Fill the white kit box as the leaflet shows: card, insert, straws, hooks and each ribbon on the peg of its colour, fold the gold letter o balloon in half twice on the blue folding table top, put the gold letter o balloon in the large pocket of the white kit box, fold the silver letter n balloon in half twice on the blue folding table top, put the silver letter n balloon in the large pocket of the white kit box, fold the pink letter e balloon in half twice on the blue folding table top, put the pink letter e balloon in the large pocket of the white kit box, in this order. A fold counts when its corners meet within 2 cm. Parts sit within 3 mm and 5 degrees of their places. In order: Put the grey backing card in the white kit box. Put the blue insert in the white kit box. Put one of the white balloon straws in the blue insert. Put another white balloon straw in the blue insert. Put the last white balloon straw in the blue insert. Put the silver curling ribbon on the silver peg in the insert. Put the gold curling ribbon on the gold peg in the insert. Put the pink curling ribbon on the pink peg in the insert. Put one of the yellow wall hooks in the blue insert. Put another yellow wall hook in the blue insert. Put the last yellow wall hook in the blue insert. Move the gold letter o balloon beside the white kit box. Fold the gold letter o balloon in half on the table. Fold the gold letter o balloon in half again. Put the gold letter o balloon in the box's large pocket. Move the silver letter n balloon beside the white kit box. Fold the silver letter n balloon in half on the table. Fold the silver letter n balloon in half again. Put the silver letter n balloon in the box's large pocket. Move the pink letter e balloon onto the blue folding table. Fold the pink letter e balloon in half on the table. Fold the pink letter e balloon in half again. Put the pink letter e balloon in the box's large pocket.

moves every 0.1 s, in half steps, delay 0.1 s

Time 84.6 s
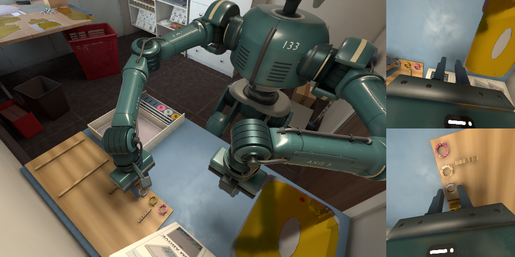C548 R473648310513599489439500421034e472579389 L533618300505600507579500439022e605566293

R499510502500500500500
R500504500
hold
R500502500500500500497
hold
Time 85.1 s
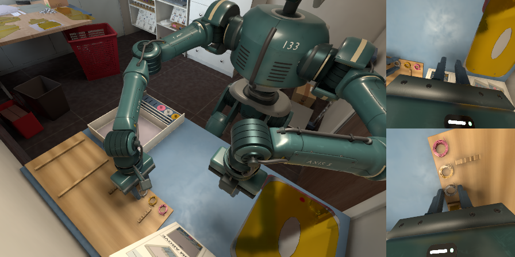C548 R473650310514598489438500421034e472579389 L533618300505600507579500439022e605566293

R500502500500500500497
R500502500500500500497
R500502500500500500497
R500502500500500500497
R500502500500500500497
R500502500500500500497
R500502500500500500497
hold
R500502500500500500497
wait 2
R500488500
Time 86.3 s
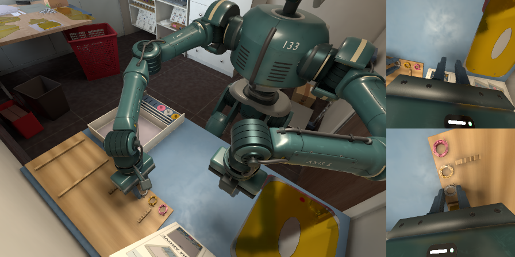C548 R473650310513598489438500421028e472579389 L533618300505600507579500439022e605566293

R500470500
R498448499
R500438503
R504438515
R505444534
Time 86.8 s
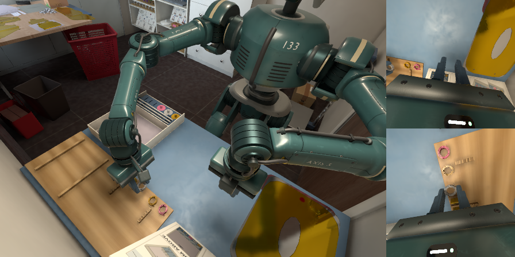C548 R473636312513598489438499421028e469572392 L533618300505600507579500439022e605566293

R508466566
R513488595501498498500
R517498610
R518500612
R517500613
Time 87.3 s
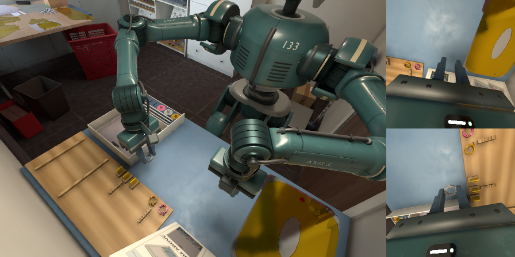C548 R477632336514598489439499421028e456568415 L533618300505600507579500439022e605566293

R516500615503498500500e477492600
R517502613e485488599
R517502613501498498500
R517502613501498498500
R516500615
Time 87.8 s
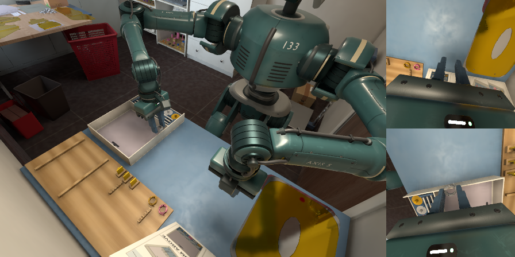C548 R482632368514598489440499420028e453567445 L533618300505600507579500439022e605566293

R517500613
R517502610503498500500
R515510599
R511518581501498498500
R505526549
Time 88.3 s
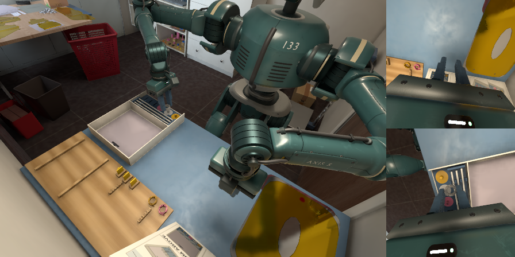C548 R486633395514598489441500419028e460570473 L533618300505600507579500439022e605566293

R501530521
R501520506
hold
hold
hold
hold
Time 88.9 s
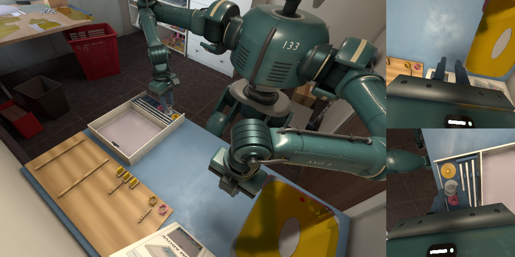C548 R487637398514598490441500419028e461570475 L533618300505600507579500439022e605566293

hold
R501500498
hold
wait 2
R498508499
R498516499499498502500
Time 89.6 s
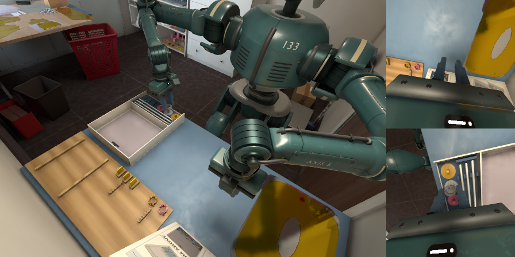C548 R487638398514598490441500419028e461570475 L533618300505600507579500439022e605566293

R500520500
R499522502
R500518500
R500514500500500500503
R500508500
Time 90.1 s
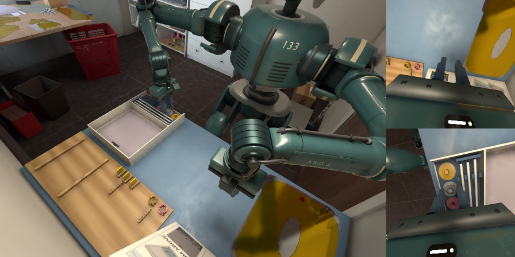C548 R487643398514598490442500419028e461571474 L533618300505600507579500439022e605566293

hold
hold
hold
hold
hold
hold
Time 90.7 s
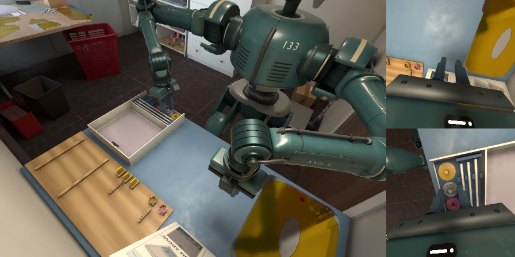C548 R487643398514598490442500419031e461571474 L533618300505600507579500439022e605566293

hold
R500484500
R500468500
R499452494
R499444482500502500503
R499456449501504498500e476482446
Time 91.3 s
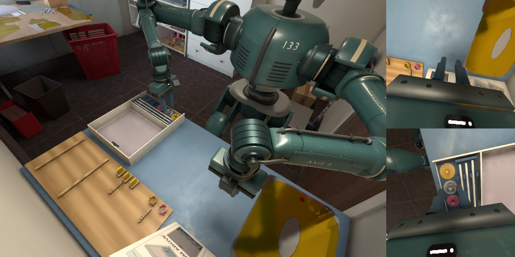C548 R486635397514598489441499419033e461570474 L533618300505600507579500439022e605566293

R496476416501506498500e463480407 Le502494501
R494492395501508498500
R495496388500510500500
R495498384500510500500
R496500386501510498500
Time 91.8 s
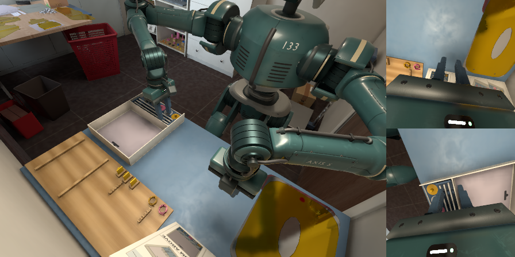C548 R485630371514598489436501423034e453566444 L533617300505600507579500439022e605565293

R494500385500510500500
R494500385500510500500
R494500382500510500500e520500395
R494502385500510500500e529496399 Le498508499
R494502385498510499500
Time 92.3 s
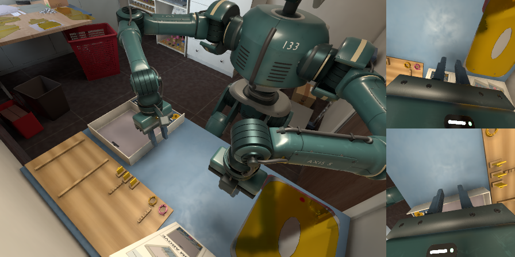C548 R484630339514599490429503430034e457566413 L533617300506600507579500439022e605565293

R493502387498510499500
R491504386499510502500
R492510391499510502500
R494532415500508500500
R496554442
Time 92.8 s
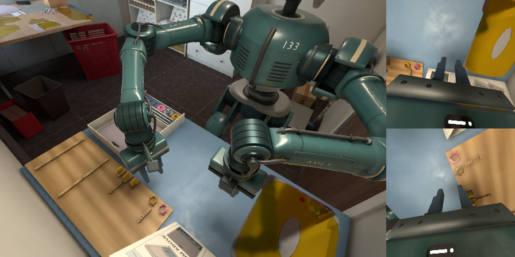C548 R482632309514598489423504437034e473570387 L533618300505600507579500439022e605566293

R495556471499502502500
R494542491
R494522501
R499510502
hold
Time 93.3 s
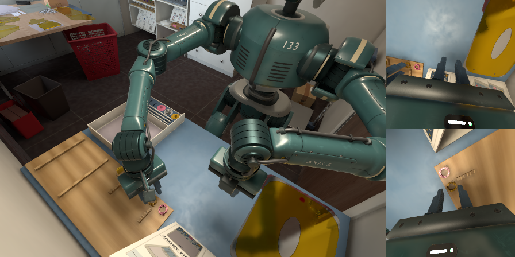C548 R482642304513599489422504438034e477576383 L533618300505600507579500439022e605566293

hold
R498514499
R498528499
R500534500
R500532500
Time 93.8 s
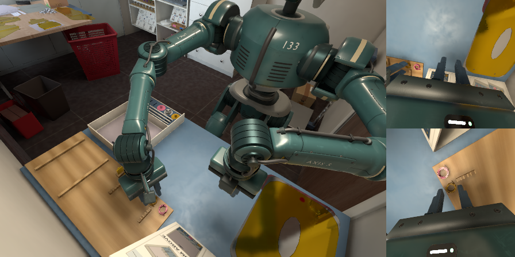C548 R481646303513599489422504438034e478578383 L533618300505600507579500439022e605566293

R500520500
hold
hold
R500502500500500500497
hold
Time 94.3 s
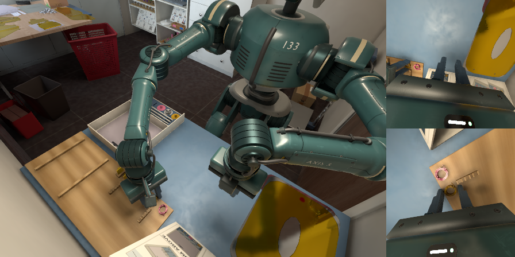C548 R481649303513599489422503438033e479580382 L533618300505600507579500439022e605566293

R500502500501500498497
hold
R500502500500500500497
hold
R500502500500500500497
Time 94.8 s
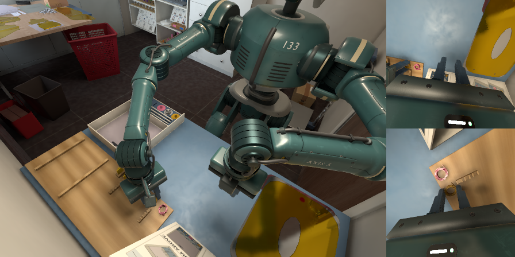C548 R481649303513598489422504438028e479580382 L533618300505600507579500439022e605566293

R502502501500500500497
R502502501500500500497
hold
R500500500501500498500
hold
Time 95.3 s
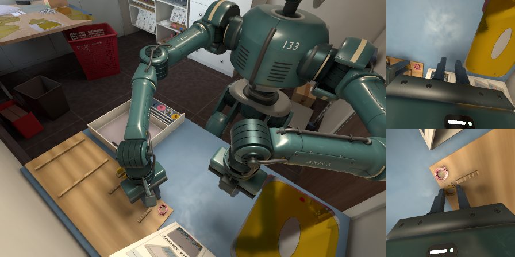C548 R481649303513599489422503438028e479580382 L533618300505600507579500439022e605566293

hold
R500484500500500500497
R500464500
R499442502
R501432506
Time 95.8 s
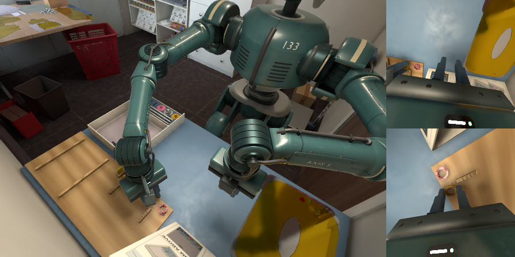C548 R481644303514598489422504438028e477576383 L533618300505600507579500439022e605566293

R504438528500498500500
R508452556500496500500
R512472590501492498500
R517490613501490498500
R518502625501488498500e443484602
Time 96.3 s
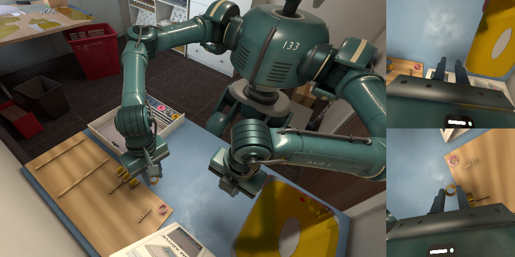C548 R484631318514598489425504434028e463568401 L533618300505600507579500439022e605566293

R519502627501488498500
R519502627501488498500
R517502626501488498500
R517502626503488500500
R518502625502488501500
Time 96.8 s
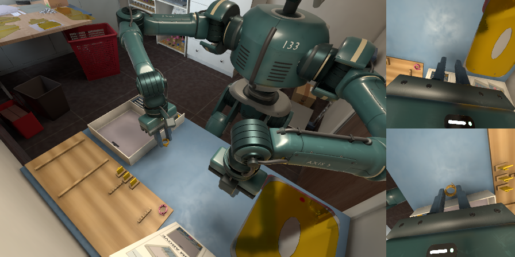C548 R489631353515598490432503427028e453567430 L533618300505600507579500439022e605566293

R520502626501488498500
R518502625501488498500
R516508615503490500500e514502604
R515516599503490500500
R510526560
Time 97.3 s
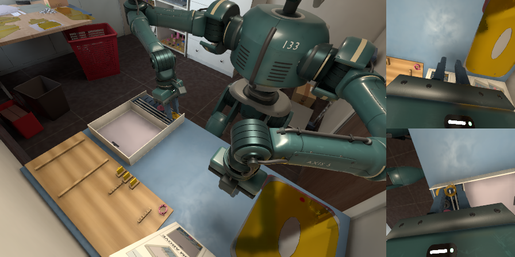C548 R494632386516598492440503420028e455568459 L533617300505600507579500439022e605566293

R505532526
R501522508
hold
hold
hold
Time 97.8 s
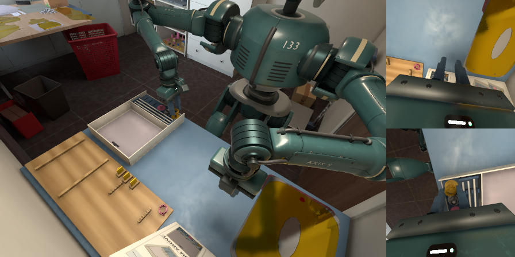C548 R495637391516598493441504419028e456569462 L533618300505600507579500439022e605566293

R500508500
R500518500
R500522500
R500522500
R500518500
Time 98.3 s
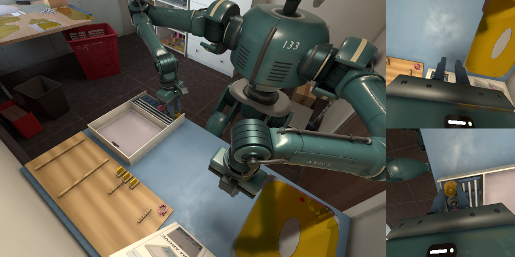C548 R495642391516598493441504419028e456571461 L533618300505600507579500439022e605566293

R498514499500498500504
R500508500
R500502500500500500500
hold
R500500500
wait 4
R500484500 L510500503
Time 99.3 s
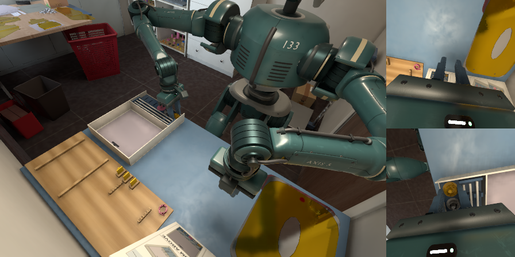C548 R495644391516598493442504419032e456571461 L533618300505600507579500439022e605566293

R501468498 L524500508
R500452493 L532500511
R499444482500500500505 L534500511
R496456452498500499500 L532500511
R496474419e482482421 L526500509
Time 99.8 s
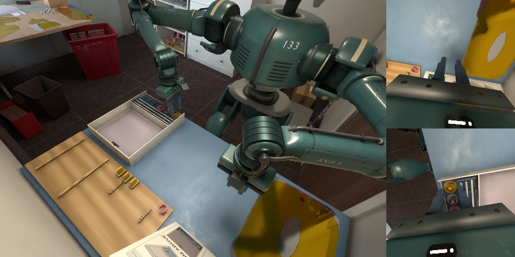C548 R495633388516598493442504419037e455568458 L540618302505600507579500439022e613566292

R496488396497502498497e486484396 L515500504
R496498386497502498500e490492397
R494500385497502498500e498498400
R494500385494502498500e508498400
R494500385494502498500e513502407
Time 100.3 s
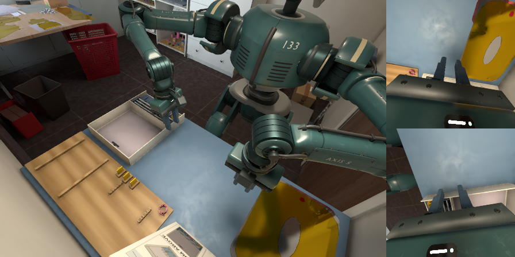C548 R493630359518598491441503419034e453566429 L543617303505600507579500439022e615566292

R494500385
R494500385496502499500
R493502384494502498500
R494502385494502498500
R493502384494502498500
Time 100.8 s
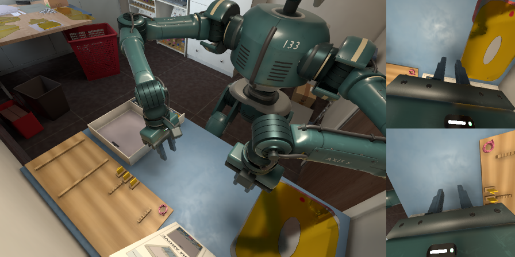C548 R491630327520597487440502420034e462568403 L543618303506600507579500439022e615566292

R493504384494500498500
R493510390496500499500
R495532414496502499500
R496552442
R494554468
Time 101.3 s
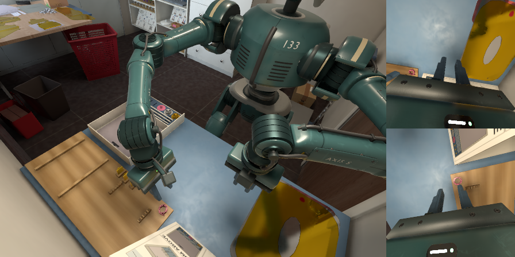C548 R490635300523596484439501421034e479575382 L543618303506600507579500439022e615566292

R496542489
R496524499
hold
hold
hold
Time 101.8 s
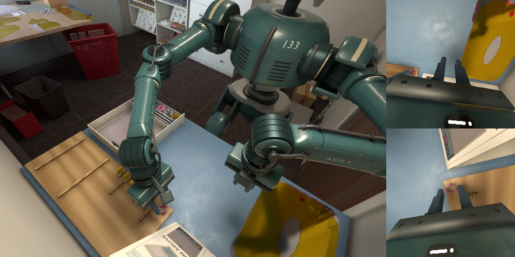C548 R490642297522596483439500421034e481578380 L543618303506600507579500439022e615566292

hold
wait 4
R499514502
R499528502 L498500499
R500534500
R500530500 L500500500
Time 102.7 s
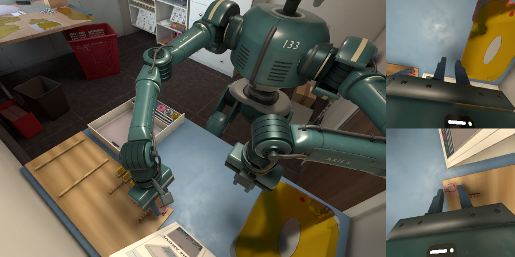C548 R490647297522596483439500421034e482581380 L542618303506600507580500439022e614566292

R500518500
hold
hold
R500500500498500499497
hold
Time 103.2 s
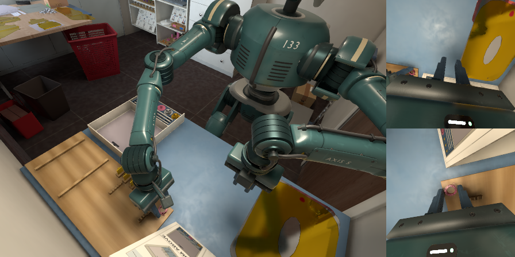C548 R490649297522596483439500421031e482582380 L543618303506600507579500439022e614566292

R500500500500500500497
R500500500
R500500500500500500497
hold
R500500500500500500497
R500500500500500500497
R500500500500500500497
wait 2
R500484500
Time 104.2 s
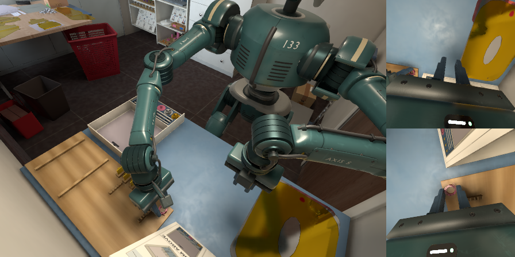C548 R490649297522596483439500421028e482582380 L543617303506600507579500439022e614566292

R500466500500500500497
R500446500
R499438504
R497438523
R495450546
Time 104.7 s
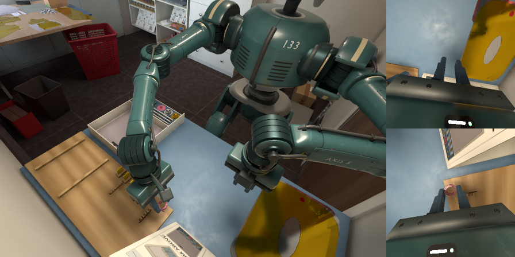C548 R489637298522596483439500421028e477575383 L543618303506600507579500439022e614566292

R491472578e433470572
R487490606e425480596
R486500618500498500500e431488604 L500500500
R487504620
R488500619
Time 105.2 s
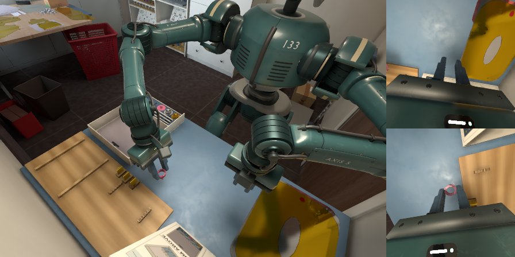C548 R487632323521596482439499420028e459569409 L542618303506600507579500439022e614566292

R488502619
R486502618503498500500
R487502616
R486502618
R487502620501498498500
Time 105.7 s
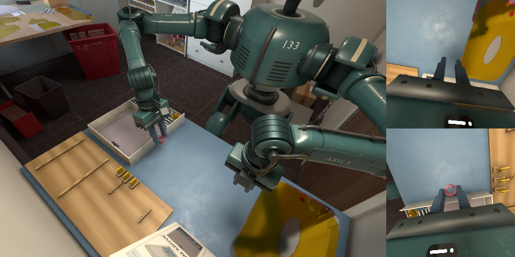C548 R483631356521596482440499420028e453569440 L543617303505600507579500439022e614566292

R487502620
R487502616
R486502618503498500500
R486504618
R489508604
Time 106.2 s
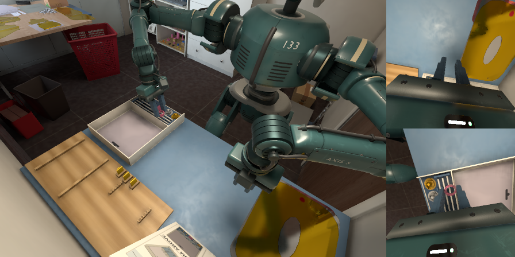C548 R480632388522596483441499419028e461570475 L543617303506600507579500439022e614566292

R491516588
R493526555
R496532525
R498522506
hold
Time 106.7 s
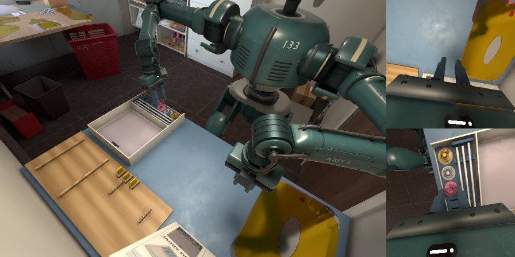C548 R478637404522596484441500419028e469570487 L543617303506600507580500439022e614566292

hold
hold
R498506499
R499514502500498500500
R499520502
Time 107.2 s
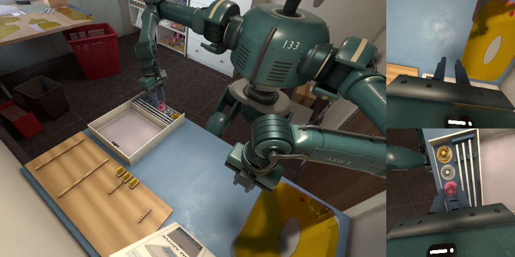C548 R478639404522596484442500419028e468570486 L543617303506600507579500439022e614566292

R500520500
R500518500
R500514500500500500503
hold
hold
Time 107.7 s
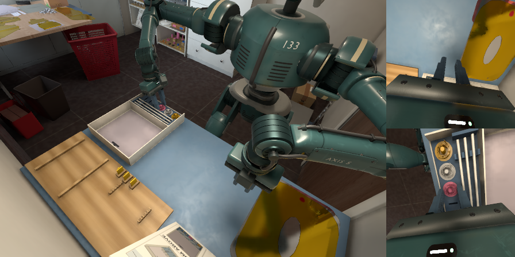C548 R478643404523596484442500419031e468570485 L542617303506600507579500439022e614566292

hold
R500484500
R498466499
R499450492499496502500
R497442478499490502497
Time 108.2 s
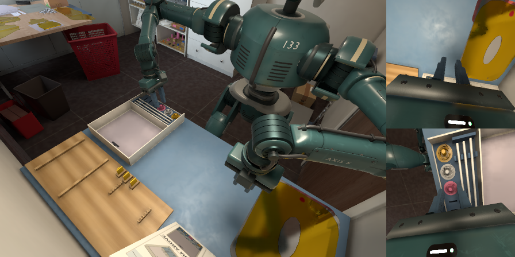C548 R478636404522596484443499418031e468570486 L543617303506600507579500439022e614566292

R493456447499472504500
R487478412498456509497e437496397
R484494392499446512497e438490370 Le502498501
R483498387499442512497e450490364
R483498384499442512497e466492363
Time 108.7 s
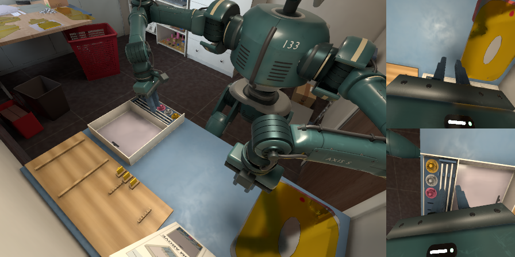C548 R474630380520598492481496402024e455568458 L543618303506600507579500439022e614566292

R483500387496444512497e482492368
R481502385496442512496
R481502385496442512500
R481500383496442512500
R481500383498442513500
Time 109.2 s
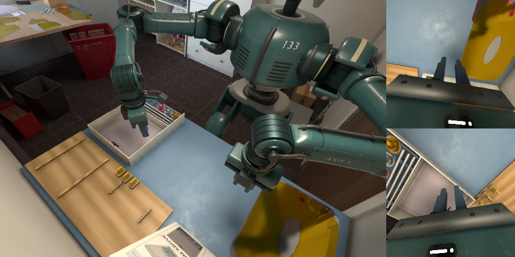C548 R469630348512599499536495407018e454567423 L542617303506600507579500439022e614566292

R481502383498442513500
R480504387496444512500
R481516395494450511500
R484532412497458510500
R489540449498474506500
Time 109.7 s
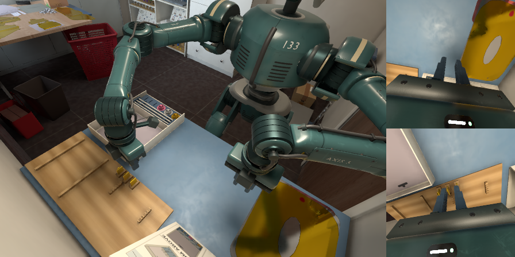C548 R465633319502600501576499435018e468570393 L543617303506600507579500439022e614566292

R495538481498490503500
R495524496
R497510500
hold
hold
hold
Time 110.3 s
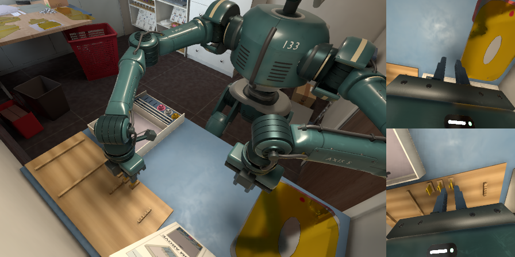C548 R464638316500600500579500439018e470573390 L542617303506600507579500439022e614566292

hold
R500514500
R502530501502500501500
R502536501
R500532500
R500520500
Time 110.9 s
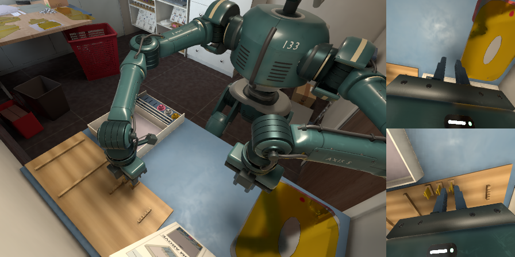C548 R464644317500600501579501439018e471576390 L543617303506600507579500439022e614566292

hold
hold
R500498500500500500482
hold
hold
